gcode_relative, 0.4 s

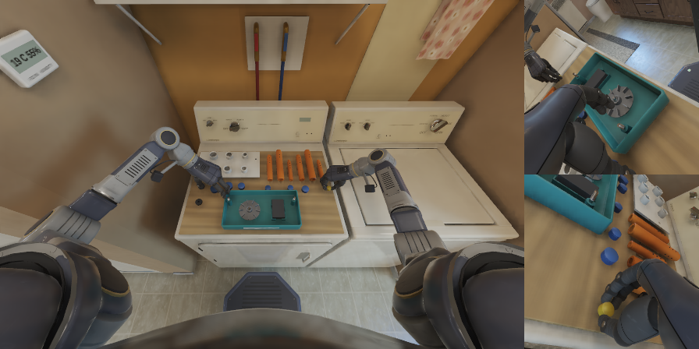R 508 -301 950, 0 0 -100, 26 97 0, 13, tips 15 32 124, 24 60 125, 6 60 125, -10 40 65, -21 39 59. L 434 184 1056, 0 0 -100, 32 95 0, 86, tips 15 4 125, 24 -97 125, 6 -97 125, -10 -40 66, -21 -39 59. Base. Head 0 55. Camera 107 0 1627, 57 0 -82, 0 -100 0

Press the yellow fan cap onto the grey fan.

T1 G91 G1 X-23.0 Y79.8 Z61.5 A0.0 B0.0 C0.0 S0.0
T1 M100 (thumb) 1.1 8.3 -3.1
T1 M100 (index) -1.3 -5.9 -2.0
T1 M100 (middle) -1.0 -4.4 -2.0
T1 M100 (ring) 0.0 0.0 -2.4
T1 M100 (little) 1.1 1.0 -2.8
T2 G91 G1 X9.6 Y86.3 Z0.4 A0.0 B-0.1 C24.1 S85.5
